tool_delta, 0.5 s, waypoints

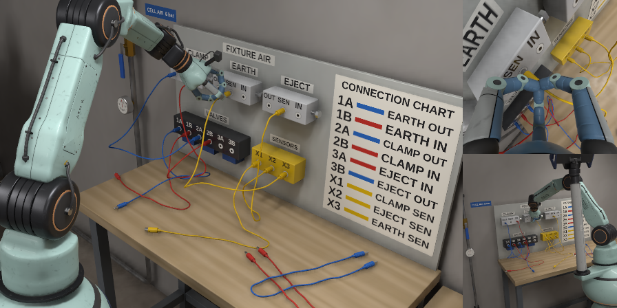R -25 558 1442, 66 71 24, -41 61 -68, 1, tips 0 -9 131, 7 2 134, -9 3 133. Base. Camera 880, 0 46 89, 100 0 0

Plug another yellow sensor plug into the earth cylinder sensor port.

R501497501500500500499t500503498i488495491m511496492 B500500500
